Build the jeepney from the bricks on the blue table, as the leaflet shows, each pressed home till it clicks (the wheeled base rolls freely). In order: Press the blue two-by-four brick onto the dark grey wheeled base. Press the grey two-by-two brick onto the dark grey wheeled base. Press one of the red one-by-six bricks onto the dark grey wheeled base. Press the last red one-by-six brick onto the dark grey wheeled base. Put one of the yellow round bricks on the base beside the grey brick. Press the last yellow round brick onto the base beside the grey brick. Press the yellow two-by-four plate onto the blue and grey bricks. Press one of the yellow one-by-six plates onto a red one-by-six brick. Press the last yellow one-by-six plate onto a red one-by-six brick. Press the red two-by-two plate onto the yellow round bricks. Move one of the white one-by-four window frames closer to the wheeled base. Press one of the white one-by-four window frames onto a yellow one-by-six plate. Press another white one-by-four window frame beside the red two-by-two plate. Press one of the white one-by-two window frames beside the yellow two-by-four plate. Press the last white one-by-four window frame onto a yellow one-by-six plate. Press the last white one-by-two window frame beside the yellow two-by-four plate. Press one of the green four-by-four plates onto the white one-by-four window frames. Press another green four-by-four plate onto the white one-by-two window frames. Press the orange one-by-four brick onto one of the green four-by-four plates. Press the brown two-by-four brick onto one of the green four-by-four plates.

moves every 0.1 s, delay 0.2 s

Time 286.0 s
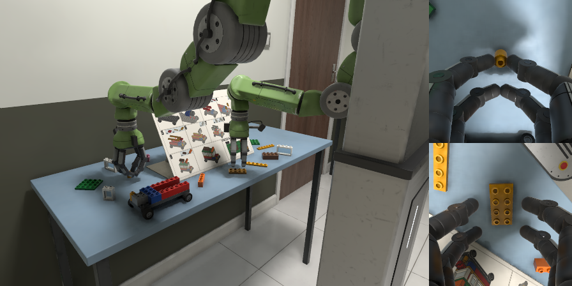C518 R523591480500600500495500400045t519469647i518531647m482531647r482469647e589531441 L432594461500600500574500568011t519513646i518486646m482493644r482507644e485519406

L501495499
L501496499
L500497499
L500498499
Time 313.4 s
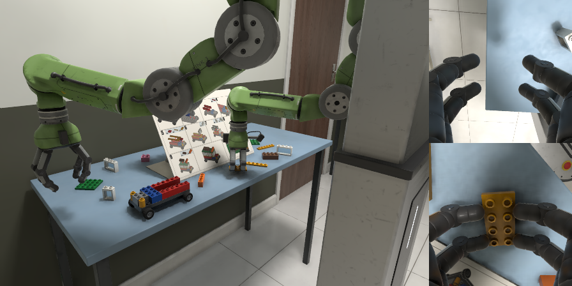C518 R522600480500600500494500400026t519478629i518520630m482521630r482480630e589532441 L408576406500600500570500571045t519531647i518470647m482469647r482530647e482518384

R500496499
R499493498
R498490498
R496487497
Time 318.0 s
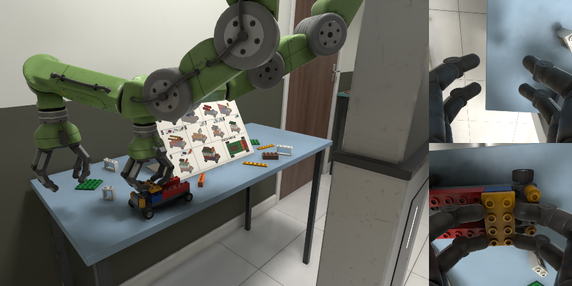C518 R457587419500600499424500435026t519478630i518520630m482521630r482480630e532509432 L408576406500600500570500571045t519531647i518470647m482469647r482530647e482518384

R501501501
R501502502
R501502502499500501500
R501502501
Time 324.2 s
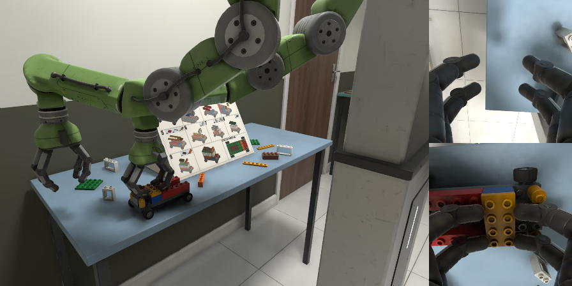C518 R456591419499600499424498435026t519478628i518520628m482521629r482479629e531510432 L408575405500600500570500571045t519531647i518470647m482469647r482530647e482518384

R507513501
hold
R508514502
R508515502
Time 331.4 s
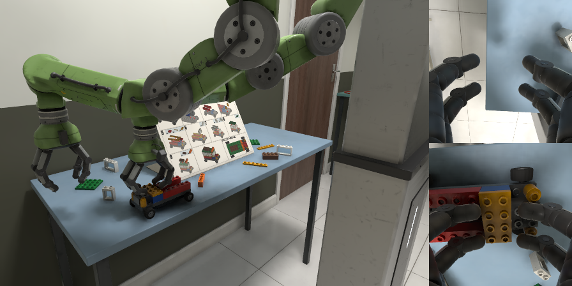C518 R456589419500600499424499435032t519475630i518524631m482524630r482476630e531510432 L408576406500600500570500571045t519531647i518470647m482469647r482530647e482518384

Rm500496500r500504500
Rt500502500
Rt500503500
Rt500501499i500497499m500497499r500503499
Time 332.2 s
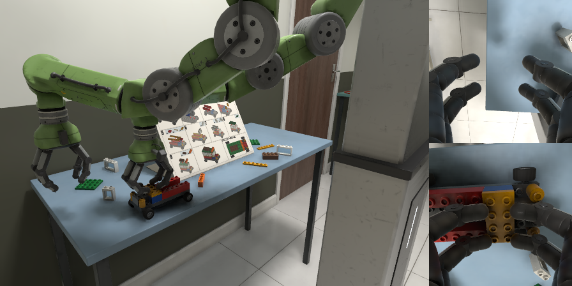C518 R456589419500600499424499435019t519481630i518517630m482518630r482482630e531510432 L408576406500600500570500571045t519531647i518470647m482469647r482530647e482518384

Rt500503499i500496499
Rt500502500i500498500m500496499r500504499
hold
Ri500498499
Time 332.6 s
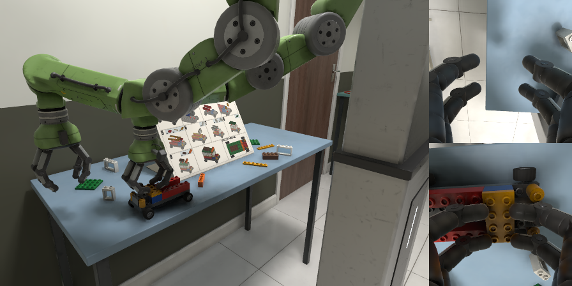C518 R456589419500600499424499435018t519482630i518516630m482518630r482483630e531510432 L408576406500600500570500571045t519531647i518470647m482469647r482530647e482518384

Rt500501499m500497499r500503499
Ri500499499r500502499
Rt500500499i500499500m500498499
Rr500501499
Ri500500501
hold
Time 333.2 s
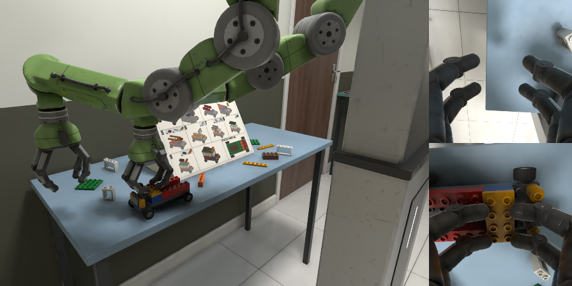C518 R456589419500600499424499435018t519482630i518516630m482518631r482483631e531510432 L408576406500600500570500571045t519531647i518470647m482469647r482530647e482518384

Ri500500499m500499500
R502500501
R502501501
R502502500m500498499r500502500
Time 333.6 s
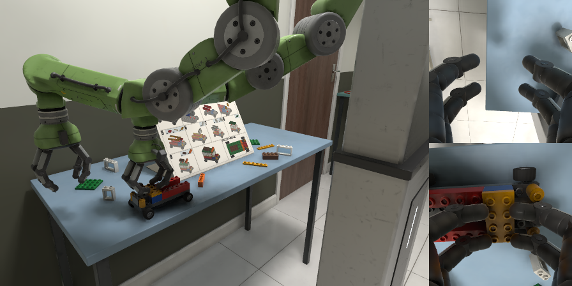C518 R457589419500600499424499435019t519482630i518516630m482518631r482483630e531510432 L408576406500600500570500571045t519531647i518470647m482469647r482530647e482518384

R502503500t500501500i500499500
R503504500i500498500m500497499r500503499
R503505501
R504506501
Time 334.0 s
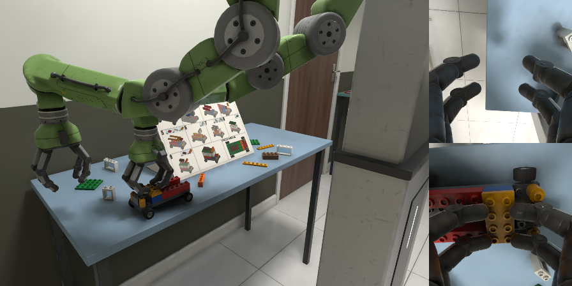C518 R457589419499600499424499435019t519482630i518516630m482518630r482482630e531510432 L408575405500600500570500571045t519531647i518470647m482469647r482530647e482518384

R504507501
R504509501t500502500i500497499m500496500r500504499 L501500500
R505510501
R506511501t500502500i500496499m500495499r500505499
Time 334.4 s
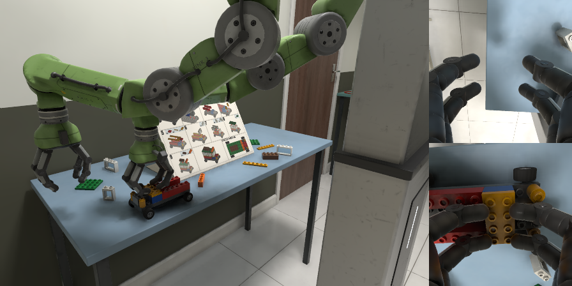C518 R457590419499600499424498435018t518482629i518516630m482518629r482483630e531510432 L408575405500600500570500571045t519531647i518470647m482469647r482530647e482518384

R506512501m500494499
R506514501t500503500i500495499r500506499
R507514502
R507515502t500503500m500493499r500507499
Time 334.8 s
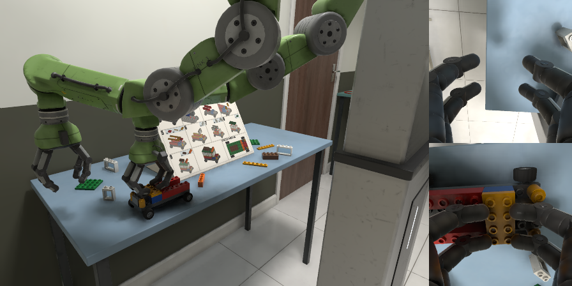C518 R456590419498600499424498435018t518482629i518516629m482518629r482482629e531510432 L408576405500600500570500571045t519531647i518470647m482469647r482530647e482518384

R507516502i500494498r500507498
hold
Rt500504499m500492498
R508516502i500493498r500508498
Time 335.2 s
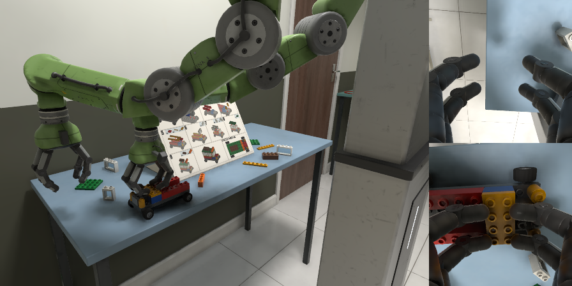C518 R456590419498600499424498435018t518482629i518517629m482519629r482483629e531510432 L408575405500600500570500571045t519531647i518470647m482469647r482530647e482518384

Ri500492498m500491498
Rt500505500r500509498
Rm500490498
R507515502
R507514502
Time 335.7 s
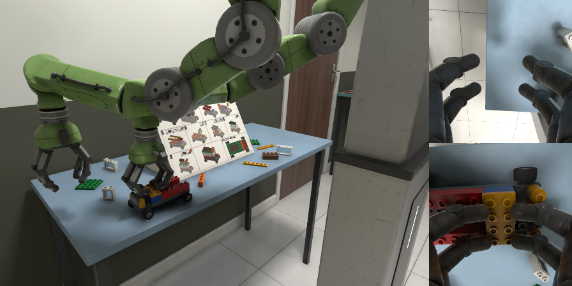C518 R456590419498600499424498435018t518482628i518517629m482519629r482483629e531510432 L408575405500600500570500571045t519531647i518470647m482469647r482530647e482518384

R507512502
R506509502
R505506502
R504503501
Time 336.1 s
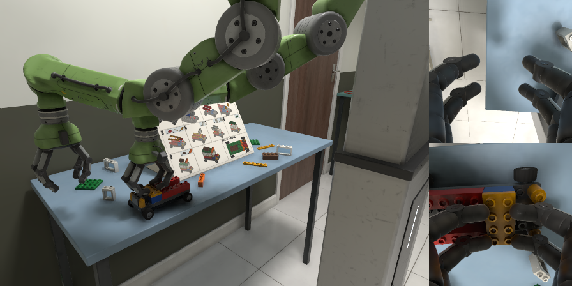C518 R456590419499600499424498435018t518482629i518517629m482519629r482483629e531510432 L408576405500600500570500571045t519531647i518470647m482469647r482530647e482518384

R503500501t500504499i500493498m500492498r500508498
R502498500t500503499i500494498m500493498r500507498
R501496500i500496498m500494498r500506498
R501494500t500502499i500497498m500496499r500505498
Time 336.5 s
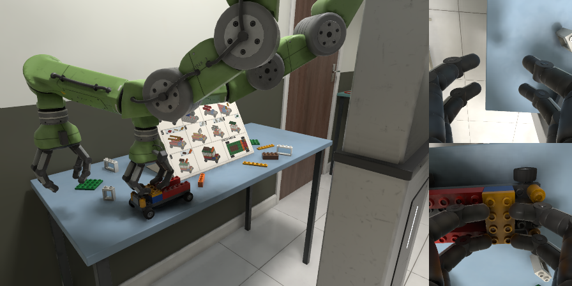C518 R457589419500600499424499435017t518482630i518516631m482518630r482482631e532510432 L408576406501600500570500571045t519531647i518470647m482469647r482530647e482518384

R501494500t500501499i500498499m500497499r500504498
R501496499t500500499i500499499m500498499r500503498
R501497499m500499500r500503499
Ri500500499e497502499
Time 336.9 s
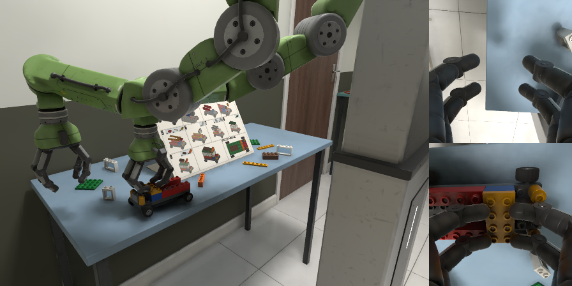C518 R457588419500600499424499435017t518482630i518516630m482518630r482482631e532510432 L408576405500600500570500571045t519531647i518470647m482469647r482530647e482518384

Rt500499501r500502499
hold
Rt500500501i500501501m500499500r500500499
hold
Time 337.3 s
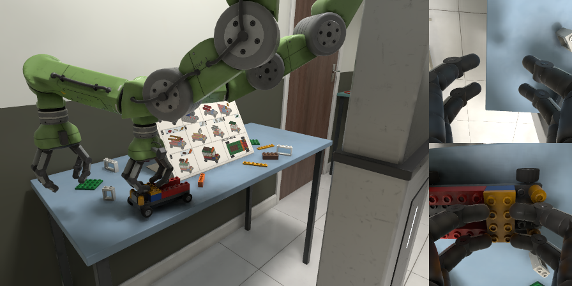C518 R456588419500600499424499435018t518482630i518516630m482517631r482483631e531510432 L408576405500600500570500571045t519531647i518470647m482469647r482530647e482518384

hold
Rm500501500
Ri500501500
R502498501
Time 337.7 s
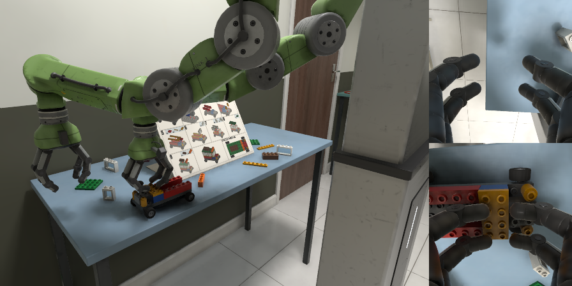C518 R457588419500600499424499435019t518482631i518517631m482517631r482483630e531510432 L408576405500600500570500571045t519531647i518470647m482469647r482530647e482518384

R503495502t500498500i500502500m500502500r500498501
R505490503
R507486505t500498500i500502500m500502500r500497501
R512484510501499500500t500498500i500503500m500503500r500497500e512508505
R517484515501497500500m500502500
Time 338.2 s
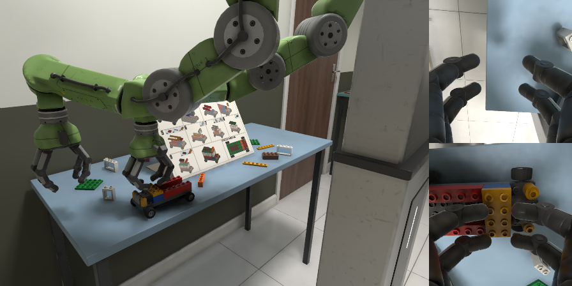C518 R457585420500600499424499435022t518481631i518519631m482519631r482481631e534511433 L408576405500600500570500571045t519531647i518470647m482469647r482530647e482518384

R524490522500495500500
R530497527500494499500
R534503530500493499500
R533504531500493499500
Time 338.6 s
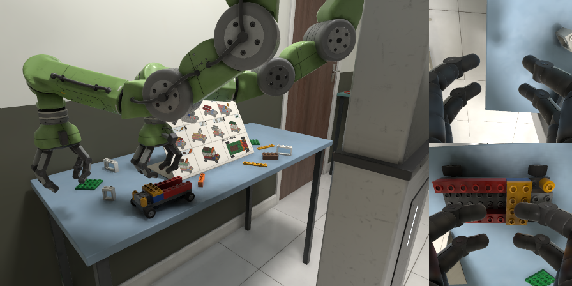C518 R465580428499600499427499431026t518479631i518521631m482521631r482479631e544517437 L408576405501600500570499571045t519531647i518470647m482469647r482530647e482519384

R533504531500493499500
R533504530501493500500
R533504530501493500500
R533504530500493499500
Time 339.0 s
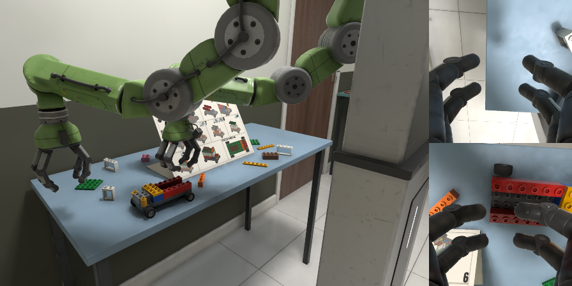C518 R479581440500600499435499424026t518479631i518522631m482521631r482479631e558522442 L408576406501600500570500571045t519531647i518470647m482469647r482530647e482519384

R533503529500492499500
R533504529501492499500
R533504530501493500500
R533504530501493500500
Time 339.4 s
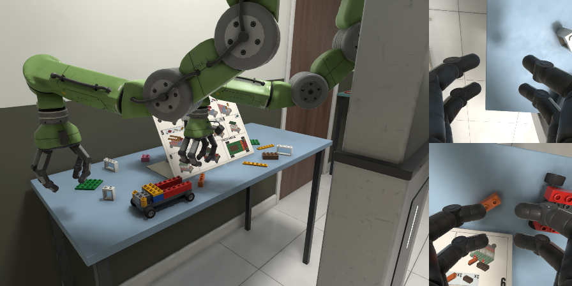C518 R492583453500600498444499417026t518479631i518522631m482521631r482479631e571525444 L408576405501600500570499571045t519531647i518470647m482469647r482530647e482519384

R533504530501493500500
R533504531500493499500
R533503530500493499500
R532503529501493500500
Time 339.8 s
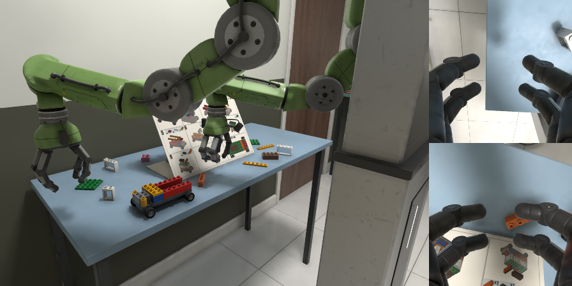C518 R506584465499600499453499412026t518479631i518522631m482521631r482479631e582527444 L408576405500600500570500571045t519531647i518470647m482469647r482530647e482519384

R532505529501493500500
R531506528501494499500
R528507525501495499500
R526508522501496500500
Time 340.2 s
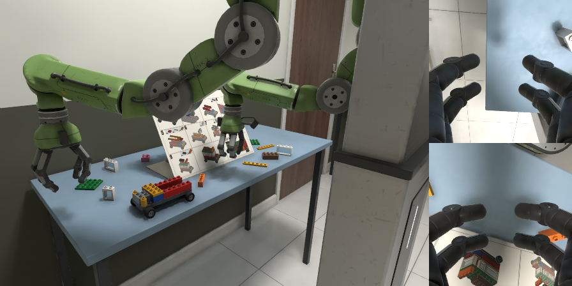C518 R520586478500600498462498408026t518479631i518522631m482521631r482479631e588528442 L408576406500600500570500571045t519531647i518470647m482469647r482530647e482519384

R523510519
R521511517501499500500
R519512515501499499500
R516512513
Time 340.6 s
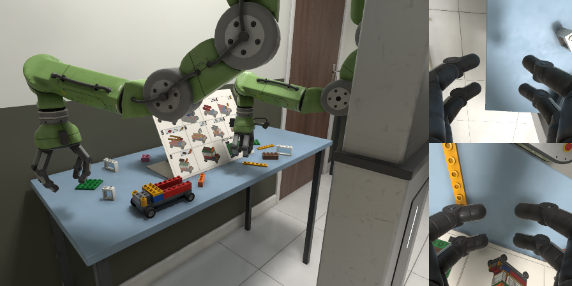C518 R530590487500600499466499406026t518479631i518522631m482521631r482479631e591529439 L408576406500600500570500571045t519531647i518470647m482469647r482530647e482519384

R515513511
R514512511
R513511510
R512510509
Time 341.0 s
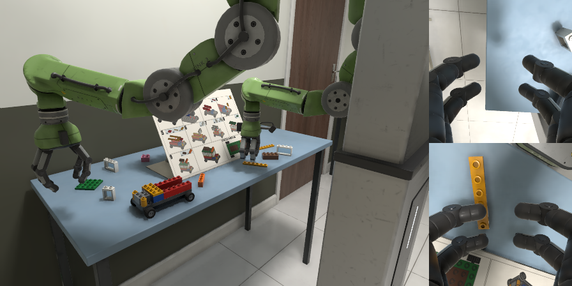C518 R536596492500600499467499406026t518479631i518522631m482521631r482479631e591530438 L408576406500600500570500571045t519531647i518470647m482469647r482530647e482519384

R509508506
R506504504
hold
hold
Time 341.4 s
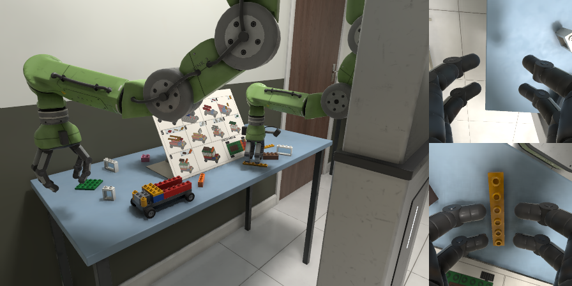C518 R540599496500600499467499406026t518479631i518522631m482521631r482479631e591531438 L408576406500600500570500571045t519531647i518470647m482469647r482530647e482519384

R501500500
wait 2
R500501500
R500502500i500499500r500501500
R501503499
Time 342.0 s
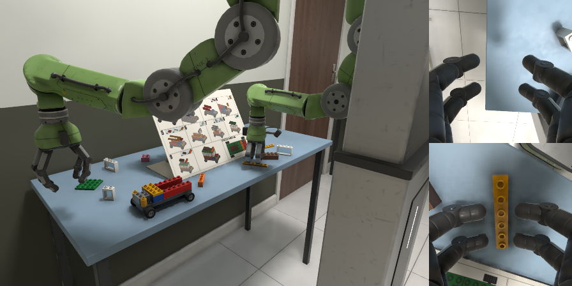C518 R541600496500600499467500406026t518479631i518522631m482521631r482479631e591531438 L408576406500600500570500571045t519531647i518470647m482469647r482530647e482519384

R501504499t500501500m500499500
R500506499r500501500
R500506500
R501505500
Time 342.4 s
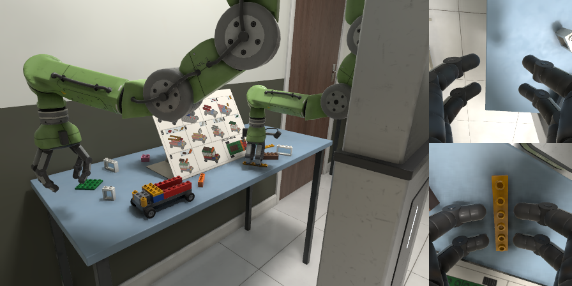C518 R541602496501600499467500406025t518479631i518521631m482521631r482479631e591531438 L408576406500600500570500571045t519531647i518470647m482469647r482530647e482519384

R501504499
R501503499
R501502500
R501502500
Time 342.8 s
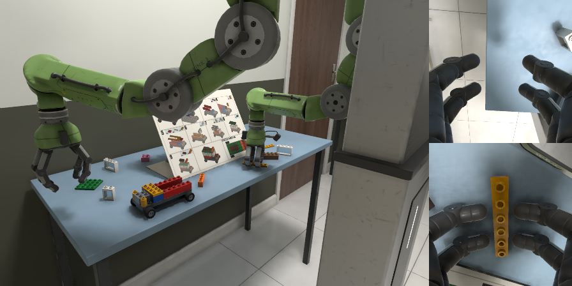C518 R541604496501600499467500406025t518480631i518521631m482520631r482480631e591531438 L408576406500600500570500571045t519531647i518470647m482469647r482530647e482519384

Ri500499500
hold
hold
Rt500505500i500495500m500495500r500505500
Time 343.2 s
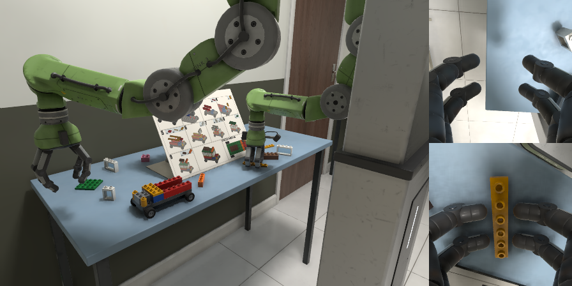C518 R541604496500600500467500406024t518480631i518520630m482520630r482480630e591531438 L408576405500600500570500571045t519531647i518470647m482469647r482530647e482519384

hold
Ri500495500r500505500
Rt500503500i500495500m500495500r500505500
Ri500495500m500495500r500505500
Rt500503500i500500501r500502500
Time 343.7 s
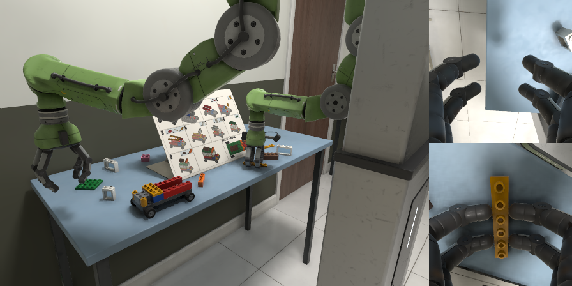C518 R541604496500600500467500406013t518485630i518515630m482515630r482486630e591531438 L408576406500600500570500571045t519531647i518470647m482469647r482530647e482519384

Rt500499499i500498499m500498499r500502499
Rt500501498i500496497m500496497r500505497
Ri500495497
Ri500496498
Ri500497499m500497499
hold
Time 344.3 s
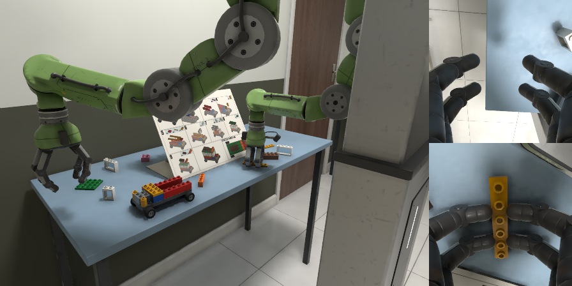C518 R541604496500600500467500406012t518485629i518513629m482514630r482486630e591531438 L408576406500600500570500571045t519531647i518470647m482469647r482530647e482519384

R501500499
R501498499
R501496499
R501495500
R501494500
R501493500
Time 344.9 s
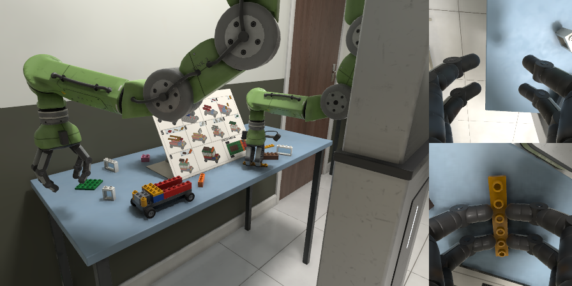C518 R541603496500600499467500406011t518486629i518513629m482513630r482487630e591531438 L408576406500600500570500571045t519531647i518470647m482469647r482530647e482519384

R501493500
R500494500
R501496500
hold
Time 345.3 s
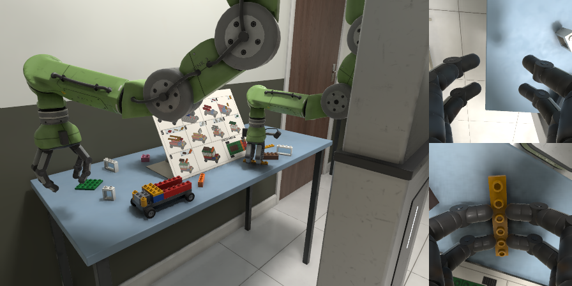C518 R541600496500600500467500406011t518486629i518512629m482513630r482487630e591531438 L408576406500600500570500571045t519531647i518470647m482469647r482530647e482519384

hold
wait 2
R500498499m500496498
R499496499
R498493498
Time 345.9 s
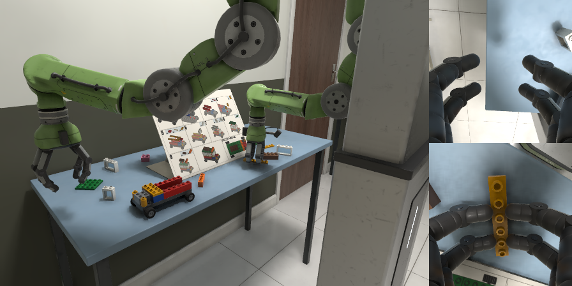C518 R541600496500600499467500406011t518486629i518512629m482513630r482487630e591531438 L408576406500600500570500571045t519531647i518470647m482469647r482530647e482519384

R498490497
R497487497
R495484496
R494482495
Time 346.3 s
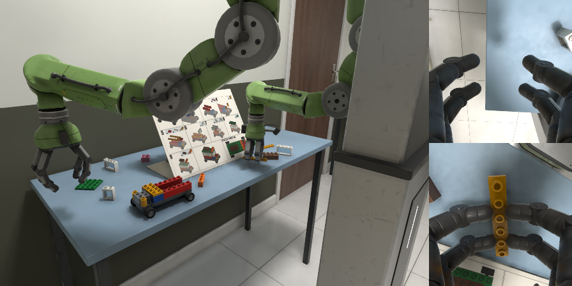C518 R539596495501600500467500406011t518486629i518512629m482513630r482487630e591530438 L408576406500600500570500571045t519531647i518470647m482469647r482530647e482519384

R493482494499499500500
R490482492499497500500
R486483489500495500500t500500501
R482487485500493500500
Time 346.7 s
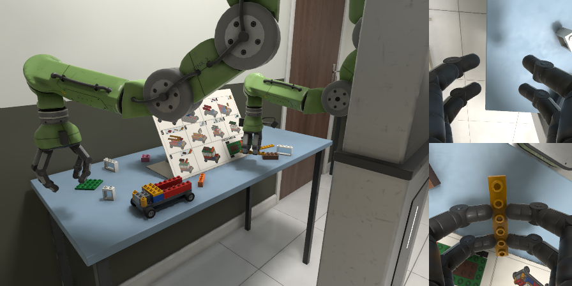C518 R536588493500600499469499405011t518486629i518512629m482513630r482487630e591528439 L408576406500600500570500571045t519531647i518470647m482469647r482530647e482519384

R479491481499490500500
R477495479499488500500
R476497478500487501500t500501499
R476498477500487501500
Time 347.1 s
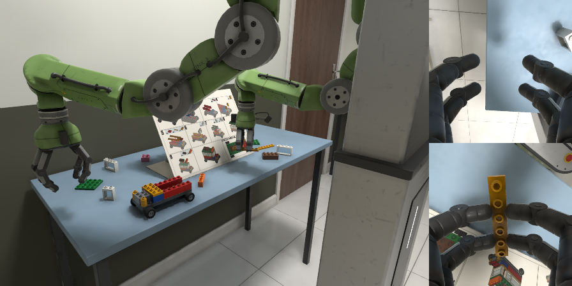C518 R527584485501600500482500402010t518486630i518512629m482513630r482487630e589528441 L408576406500600500570500571045t519531647i518470647m482469647r482530647e482519384

R477499477499487500500
R476498477499487500500
R476498478499486501500
R476499478500486501500
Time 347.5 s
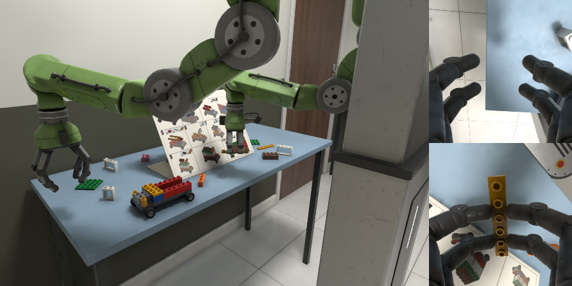C518 R516584476501600500501500400010t518486630i518512629m482513630r482487630e585527443 L408576406500600500570500571045t519531647i518470647m482469647r482530647e482519384

R476499477500487501500
R475498477499487501500
R476498477499487500500
R476499478499487500500i500499500
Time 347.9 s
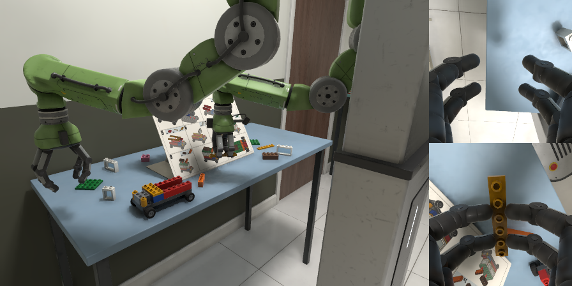C518 R505583466501600500521500402010t518486630i518512629m482513630r482487630e579527444 L408576406500600500570500571045t519531647i518470647m482469647r482530647e482519384

R476499478500486501500
R476498478500486501500
R476498478500487501500
R476498478499487500500
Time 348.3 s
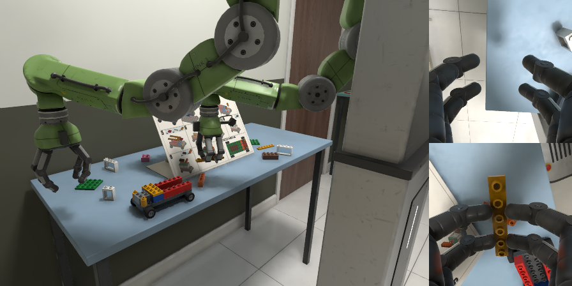C518 R494583457501600500540500408010t518486630i518512630m482513630r482487630e570526445 L408576406500600500570500571045t519531647i518470647m482469647r482530647e482519384

R477498478499487500500
R478499480500489501500
R479500482500491501500
R481501483499493501500
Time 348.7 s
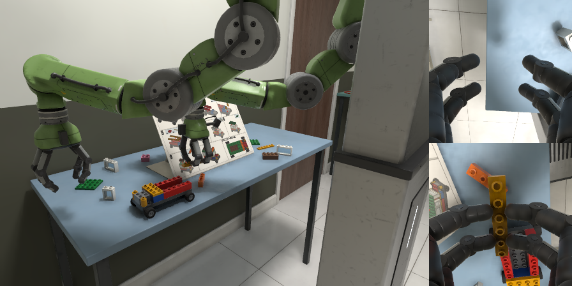C518 R484583448501600500556499417010t518486630i518512630m482513630r482487630e561524443 L408576405500600500570500571045t519531647i518470647m482469647r482530647e482519384

R483502485499495501500
R485502488500496501500
R486502489
R488502489
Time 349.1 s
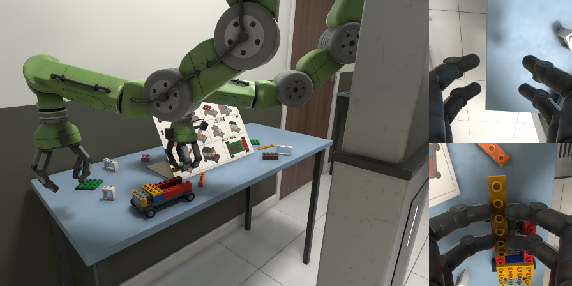C518 R476584442501600500563499422010t518486630i518512630m482513630r482487630e553522442 L408576405500600500570500571045t519531647i518470647m482469647r482530647e482519384

R489503491
R489503492
R490503492
R492502493
